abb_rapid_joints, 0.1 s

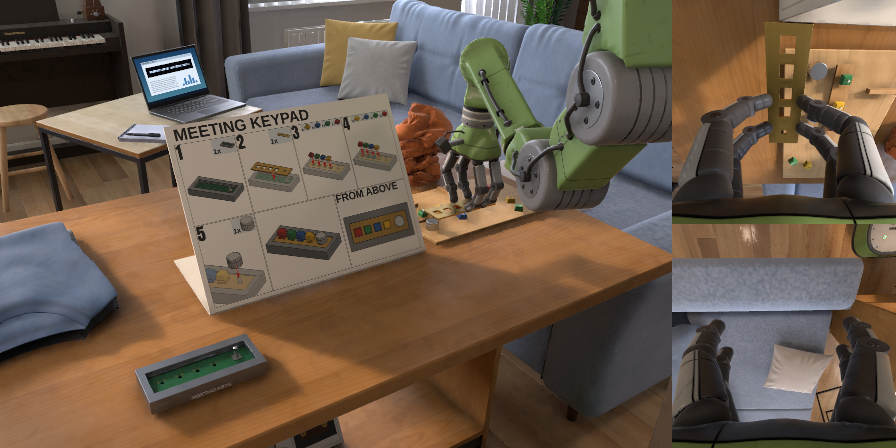R joints 60 66 -10 50 131 134 -20, 388 -734 207, 0 0 -100, 0 100 0, 126, tips 18 -74 147, 18 74 147, -18 74 147, -18 -74 147. L joints -23 -21 47 85 124 143 -35, 405 60 83, 1 0 -100, 100 -3 1, 25, tips 18 20 145, 18 -21 145, -18 -21 145, -18 23 146. Torso joints 763. Base. Camera -362 841 574, 75 -48 -46, -53 -85 1
T_ROB_R: MoveAbsJ [60.2,65.8,-10.1,49.7,130.6,133.6,-19.7], vmax, fine, tool0;
T_ROB_R: g_MoveTo 126.1;
T_ROB_R: Set_thumb [18.4,-73.8,146.7];
T_ROB_R: Set_index [18.4,73.6,146.7];
T_ROB_R: Set_middle [-18.4,73.6,146.7];
T_ROB_R: Set_ring [-18.4,-73.6,146.7];
T_ROB_L: MoveAbsJ [-22.8,-20.5,47.3,84.6,123.6,143.2,-35.1], vmax, fine, tool0;
T_ROB_L: g_MoveTo 25.0;
T_ROB_L: Set_thumb [18.4,20.2,145.0];
T_ROB_L: Set_index [18.4,-20.8,145.4];
T_ROB_L: Set_middle [-18.4,-21.4,145.3];
T_ROB_L: Set_ring [-18.4,22.5,145.9];
Set_torso [762.6];
Set_base [0.0,0.0,0.0];

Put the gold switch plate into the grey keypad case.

T_ROB_R: MoveAbsJ [60.2,65.8,-10.1,49.7,130.7,133.4,-19.5], vmax, fine, tool0;
T_ROB_L: MoveAbsJ [-17.6,-27.6,49.5,89.1,123.3,143.3,-40.5], vmax, fine, tool0;
T_ROB_L: g_MoveTo 10.2;
T_ROB_L: Set_thumb [18.4,12.8,141.9];
T_ROB_L: Set_index [18.4,-6.4,140.4];
T_ROB_L: Set_middle [-18.4,-7.0,140.2];
T_ROB_L: Set_ring [-18.4,6.1,140.5];
Set_base [-0.2,0.1,0.0];
